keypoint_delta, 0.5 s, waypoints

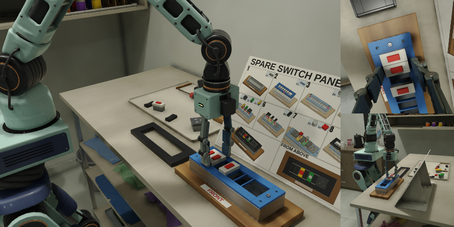R 95 457 693, 1 100 0, 83 0 56, 59. Base. Camera 545, -2 44 90, 100 6 0

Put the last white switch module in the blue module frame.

R487466532493499502507500500
